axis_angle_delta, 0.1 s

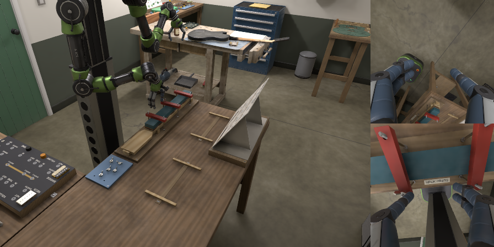R 334 39 983, 0 -2 -100, -1 -100 2, 77, tips 0 -46 146, 12 48 147, -12 48 147. L 79 700 1147, 0 0 -100, 87 50 0, 71, tips 0 45 145, 12 -43 146, -12 -44 146. Base. Camera 1129 -1088 1787, -39 72 -57, 88 48 2

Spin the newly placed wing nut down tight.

right position: -0.9 0.4 0.0; rotation: 0.09 0.41 0.91 0.5; gripper: 7.8; thumb: 0.0 -0.1 0.0; index: 0.0 -0.1 -0.1; middle: 0.0 0.0 0.0
left position: -0.1 0.0 0.0; thumb: 0.0 0.1 -0.1; index: 0.0 0.0 0.0; middle: 0.0 0.0 0.0
base: 0.0 0.0 0.0
